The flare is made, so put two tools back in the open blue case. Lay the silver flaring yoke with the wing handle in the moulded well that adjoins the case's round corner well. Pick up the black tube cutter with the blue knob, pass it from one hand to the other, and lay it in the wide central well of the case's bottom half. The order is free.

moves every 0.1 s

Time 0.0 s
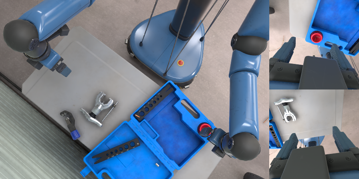C580 R433684303500600500422500562094e475650367 L571714238500600500422500562094e588668315

hold
R499499499499499500500 L494498502499500501500
R498498496498497500497 L485494504498500501495
R497496494497495501500 L474489507497500502500
R495494492496493502497 L464485510496500503491
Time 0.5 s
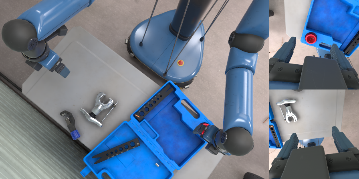C580 R432683301499600497418501557088e475650366 L563711240497600496422500562094e586669317

R493493489494491502500 L456483512495500504500
R492492486493490501496 L452483514495500504493
R491490484493489502500 L451483515495500504500
R491489484492488502497 L452483514495500505496
R492490484492487502500 L453482513495500505500
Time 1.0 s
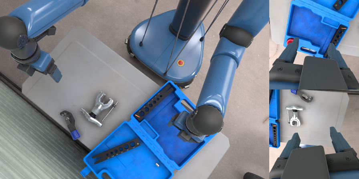C580 R427678293498598483408505538081e472647365 L536701248490599486421500562078e579670322

R492490484492487503496 L453481513495501505497
R492490484491487503500 L452481514495501505500
R491490484491487502497 L452482515495500504496
R491489484492487502500 L452483515495500504500
R492489484492487502497 L452481514495500505496
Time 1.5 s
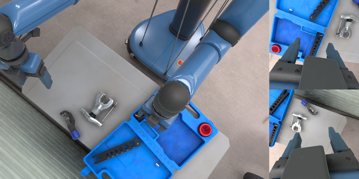C580 R423673285499595469401504515074e469643364 L512692255483596478422501562071e570668324

R492490484491487502500 L453481512495500505500
R492489484491488502496 L454481512495500505497
R492489484492488502500 L453481513495500504500
R492488484492487503497 L453481514494501504496
R493489485492488503500 L452481515494501505500
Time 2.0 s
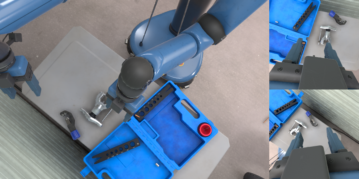C580 R418666275506588453401500487064e464637362 L483680264474591467422501562060e557663325

R493490487492489502500 L452480515495500505497
R494491489493490501500 L454481514495500504500
R495492491495492501500 L457483512495500504500
R497494493496494501500 L466486509496500504500
R499496494497496501503 L477489506497500503500
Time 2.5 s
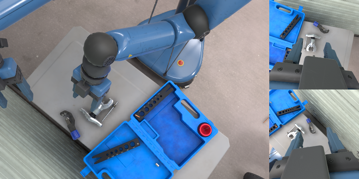C580 R415663270512583446404496473064e459631360 L461672270468586460422500562057e544656327

R500498497 L488494504
L496498502500501501503
R501499500500500500494
L501499500500500500500
hold
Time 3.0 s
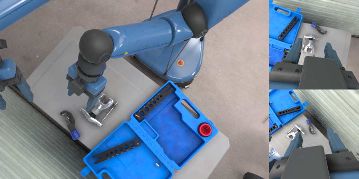C580 R415662269512583445404495471067e459630360 L458670271467585459422500563060e542655327

R500500501500500500505 L500500500500500500496
L500500500
R500500500
L501499500500500500506
hold
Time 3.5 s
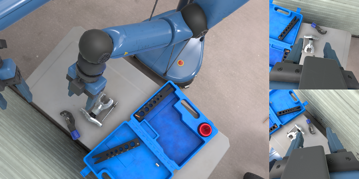C580 R415662269512583445404495471062e459630360 L458670271467585459422500563056e542655327

hold
hold
L500500501
R500502501 L500502501
R500506500e500508501 L500506500e500507500
R500511500e500513500 L500511500e500513500
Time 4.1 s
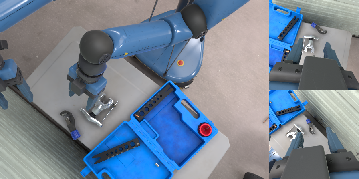C580 R415665269512583445404495471062e459631360 L458673271467585459422500563056e542656327

R500515500e500517500 L500515500e500516500
R500518500e500519500 L500518500e500518500
R500522500e500521501 L500522500e501521501
R500525500e501522501 L500525500e502522501
R500523500e500522501 L500524500e501521501
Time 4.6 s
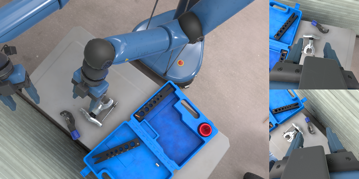C580 R415677269512583445404495471062e459642360 L458685271467585459422500563056e542667327

R501521500e500522501 L500522500e501521501
R501520500e500521500 L501520500e500521500
R500520500e500521500 L501520500e500521500
R500520500e500521500 L500520500e500521500
R500520501e500522501 L500520501e500521501
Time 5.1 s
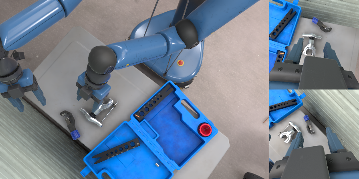C580 R415689269512583445404495471062e459654360 L458697271467585459422500563056e543679327

R500521501e500522501 L500521501e500521501
R500521500e500521500 L500522500e501521501
R500520500e500521500 L500520500e500521500
R501520500e500522500 L501520500e500521500
R500521500e500522500 L500520500e500521500
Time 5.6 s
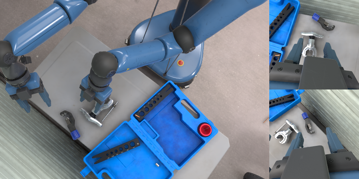C580 R415701269512583445404495471062e459666360 L458709271467585459422500563056e543691327

R500521500e500522500 L500521500e500521500
R500520500e500522500 L500521500e500521501
R500520500e500522500 L501521501e501521501
R500520500e500521500 L501520501e500521501
R501521500e500522501 L500521500e500521500
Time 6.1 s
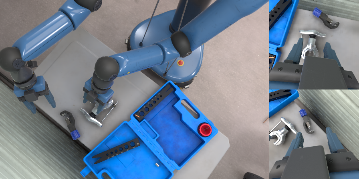C580 R415712269512583445404495471062e459678360 L458721271467585459422500563056e543703327

R501522501e500522501 L500521500e500521500
R500520500e500521501 L500519500e500520500
R500519500e500520500 L500519500e500520500
R500519500e500521500 L500520500e500520500
R500520500e500521500 L500521500e500521500
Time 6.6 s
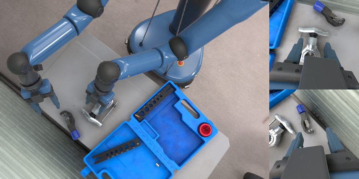C580 R415724269512583445404495471062e459689360 L458732271467585459422500563056e543714327

R500519500e500521500 L500519500e500521500
R500516500e500521500 L500515500e499520500
R500511500e500516500 L500511500e499516500
R500507501e500510500 L501507501e500509500
R501503501
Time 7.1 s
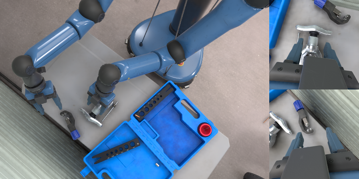C580 R415731269512583445404495471062e459699360 L458739271467585459422500563056e542724327

hold
L500501500
hold
hold
L498507498
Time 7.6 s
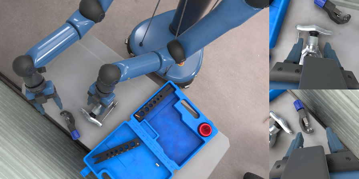C580 R415731269512583445404495471062e459699360 L458740271467585459422500563056e542724327

L496515496
L494522494
L494524493499499500500
L495520494
L497513496
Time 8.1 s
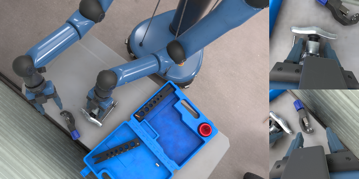C580 R415731269512583445404495471062e459699360 L455750268468585458421501562056e542724327

L499505498
L500501499
L500500500
hold
L500500501500500500460
L500500500500500500460
L500499500500500500460
hold
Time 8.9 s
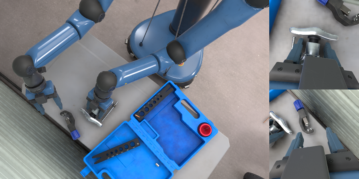C580 R415731269512583445404495471062e459699360 L454752267467585458421500562051e542723327

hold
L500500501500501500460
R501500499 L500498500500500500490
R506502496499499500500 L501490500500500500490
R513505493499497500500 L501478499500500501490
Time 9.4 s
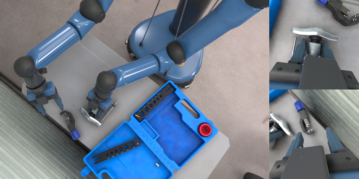C580 R417732267513583445405495470062e460699360 L455749267467585458422500562044e542723326

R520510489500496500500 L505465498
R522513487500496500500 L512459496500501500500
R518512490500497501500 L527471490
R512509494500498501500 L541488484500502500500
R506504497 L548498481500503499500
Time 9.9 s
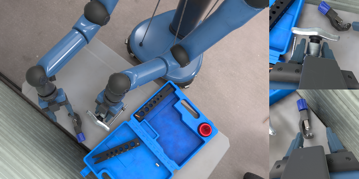C580 R425738262515583446407494465062e464700357 L468737261465584459423500564044e546725323

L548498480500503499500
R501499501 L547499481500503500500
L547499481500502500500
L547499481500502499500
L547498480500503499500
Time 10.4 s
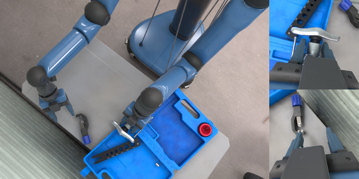C580 R426738262515583446407494465062e464700357 L494737250464585461427500568044e561732320

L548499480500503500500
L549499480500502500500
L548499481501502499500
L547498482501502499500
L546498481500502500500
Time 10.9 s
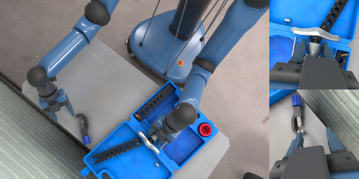C580 R426738262515583446407494465062e464700357 L518737240462585463430499572044e573735316

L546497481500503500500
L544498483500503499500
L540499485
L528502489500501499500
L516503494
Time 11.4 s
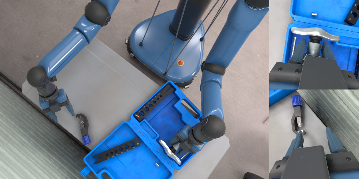C580 R426738262515583446407494465062e464700357 L540739230460585465434500575044e583735313

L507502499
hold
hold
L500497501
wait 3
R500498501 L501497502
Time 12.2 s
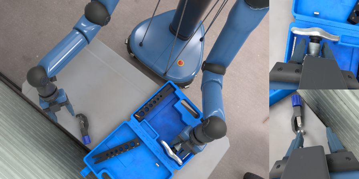C580 R426738262515583446407494465062e464700357 L541739229460585465434500575044e583735313

hold
L501497501
hold
hold
R509501498501501499500 L500507502500499500500
R520503494502503499500 L500516503499498499500
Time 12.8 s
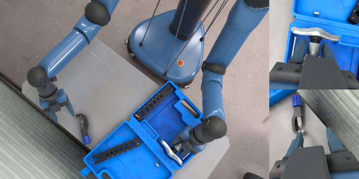C580 R426738262515583446407495465062e465701357 L541739229460585465434500575044e584736314

R531505489504504499500 L500519502
R538509486505505498500 L501517501
R533518485504505498500 L501513501500500500500
R523527486502503499500 L501508502
R511525489 L500503502
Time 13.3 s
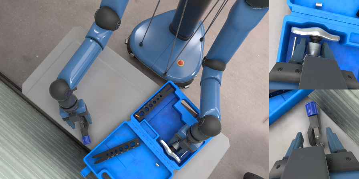C580 R443745254514586451404500472062e474702352 L541750230461584463432501574044e585738319

R503517493
R501507497500500500500
R501502499 L500500501
R500499500
hold
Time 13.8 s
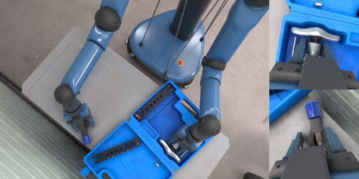C580 R445752251514586451404500473062e474700351 L541750230461585463432501574044e585738319

L500498501
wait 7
R500499501500500500460 L501498501500500500515
R500499501500500500460 L500499501500500500512
R500500500500500500460
R500500500
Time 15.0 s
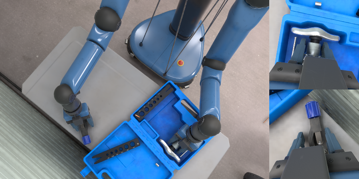C580 R444752251514586451404500473048e474700351 L541750230461584463433501574049e585738319

R500499500500500500460
R500500501500500500464
hold
hold
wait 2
R500499500 L500499500
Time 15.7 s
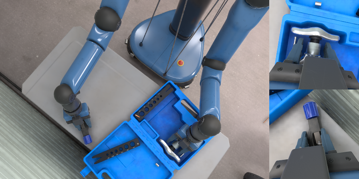C580 R444752251514586451404500473036e474700351 L541750230461585464432501574056e585738319

R500495500e500495500 L500495500e500495500
R500487500e500488500 L500488500e500488500
R500478500e500482500 L501480500e500482500
R501472500e500480500 L501474501e500479498
R501473501e500480500 L501475501e499479499
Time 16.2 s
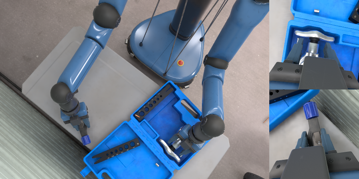C580 R444744251514586452404500473036e474693351 L541742230461585464433501574056e585731318

R500476501e500480500 L500478501e500479500
R500478500e500480500 L500479500e500479500
R500478500e500480500 L500479500e500480500
R500480500e500480500 L500481500e500480501
R500479501e500480500 L500480501e500480501
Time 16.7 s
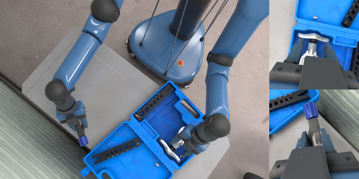C580 R444731251514586452404500473036e474681351 L541729230461585464432501574056e585720318

R500481501e500480500 L500482501e501481502
R500488501e500483500 L501489501e501484503
hold
hold
L500499500
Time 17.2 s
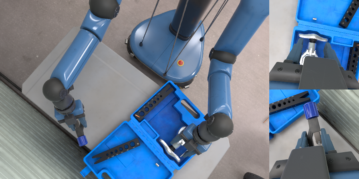C580 R444727252514586452404500473036e474675351 L541725230461585464433501574056e585713319

hold
hold
R509497502500495500500 L496497505500503500500
R518497504500488501500 L492496510500506500500
R528498506501481503500 L488495515499509500500
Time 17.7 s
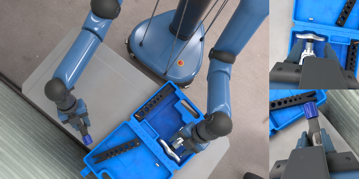C580 R450727253519587454408499461036e475676351 L538724233459585466437501578056e585713319

R536498507502476503500 L484494520499512499500
R540497508502473503500 L479493525499515499500
R541497509502472503500 L476493527499517499503
R539497510502472503500 L475493529500518499500
R538497510502471503500 L475493530500518500500
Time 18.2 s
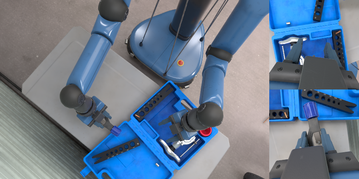C580 R472726257533590472441496420036e481677348 L526721248452585478464503593059e582714322

R539498510502471503500 L476492529500517500497
R540498510502472503500 L478493528500516499495
R538498510501473503500 L482493525499515499500
R535498510501475503500 L486494521499513500500
R527498508501481502500 L490496515500509500500
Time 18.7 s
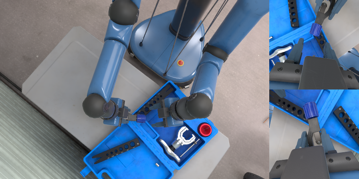C580 R492726262537593493488497401036e490675344 L516717261449585491491505599054e578714323

R517498505501488501500 L493497509500505500500
R508498502 L496498504500503500500
R502499501500499500500
hold
hold
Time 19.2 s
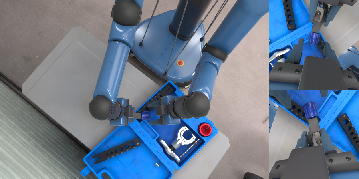C580 R495726263537593496496498400036e493674343 L514717263449586493495505600054e578714323

R500498500500500500500 L497506500500499500500
L494514500
L491518500
L490519499499499500500
L492516499
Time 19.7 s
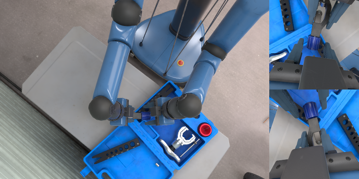C580 R495726263536593496496498400036e493674343 L510726262449586492493505600054e578714325

L494512499
L497506500
hold
L500499500
L500499500500500500460
L500499500500500500460
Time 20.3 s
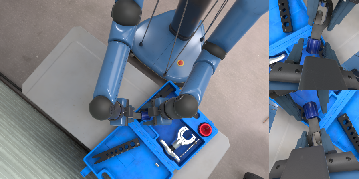C580 R495726263536593496496498400036e493674343 L509728262449586492493505600054e578715326

L500500500500500500460
L500500500500500500460
L500499501500500500467
hold
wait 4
R501499500500500500530
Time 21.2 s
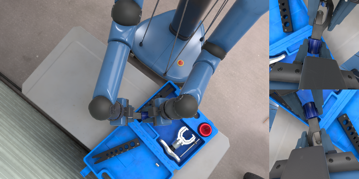C580 R495726263536593497496498400036e492674343 L509728262449586492493506600032e578715326

hold
hold
hold
hold
hold
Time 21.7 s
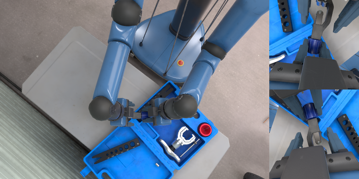C580 R495726263537593497496498400066e493673343 L509728262450586492493505600032e577715326

R498496501
R495489501
R491480501
R489473501
R490473501 L502499501500497501500
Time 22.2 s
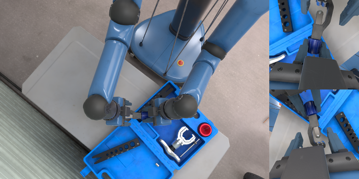C580 R492718263536593497496498400066e491672342 L509728262450586492493506600032e577715326

R493479500 L504500500501492501500
R496488501 L507501500502485500500
R499495501 L510502500502478500500
L512502501503474500500
L513503502503473500500
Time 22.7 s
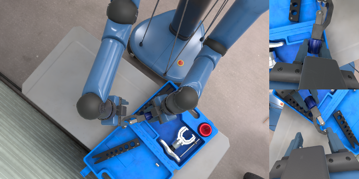C580 R490712263537593497496498400066e489669341 L513730262455587479461502592032e580717331

L514503502503472499500
L514504502503472499500
L514503501503472500500
L514504502503472500500
L515503502503471499500
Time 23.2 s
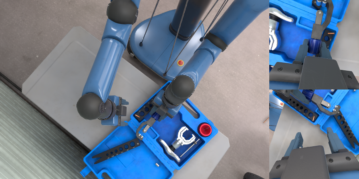C580 R490712263537593497496498400066e489669341 L520732262471589465421499562032e582718337

L515503503503471499500
L515503503503472500500
L514503504503472500500
L514503504502472499500
L513505503502474499500
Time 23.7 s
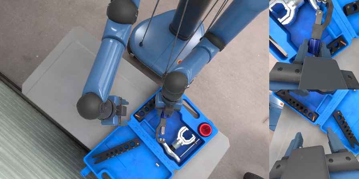C580 R490712263536593497496498400066e489669341 L529735264497592461400499505032e580718337

L510509502502481500500
L505514502501490500500
L502513501
hold
hold
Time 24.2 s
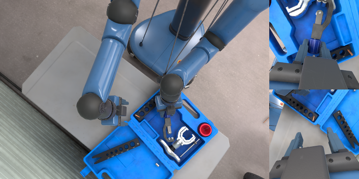C580 R490712263536593497496498400066e489669341 L532741264504593464401499486032e581718338

hold
L500499500
L499503501
L499511502498500500500
L499516502
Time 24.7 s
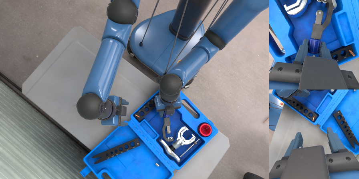C580 R490712263537593497496498400066e489669341 L532744265504593463401499486032e581718339

L500517501
L500515500
L500511500
L500507500
hold
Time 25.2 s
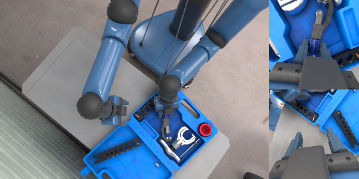C580 R490712263536593497496498400066e489669341 L532750264504592462401499486032e583719341

hold
hold
L500500500500500500500
hold
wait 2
L500500500500500500514
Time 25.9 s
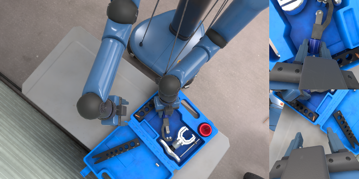C580 R490712263536593497496498400066e489669341 L532750264504592462401499486032e583719341

L500500500500500500510
hold
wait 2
L500500500
hold
L500493500
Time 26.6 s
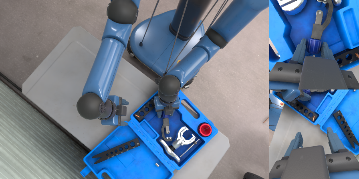C580 R490712263536593497496498400066e489669341 L532750264504592462401499486042e583719341

L500483501500500499500
L499472500
L499464500
L500466500
L500476500
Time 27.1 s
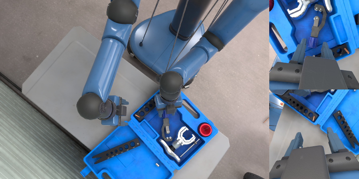C580 R490712263537593497496498400066e489669341 L531735265505592462401499486042e579718337

L500487499
hold
hold
hold
hold
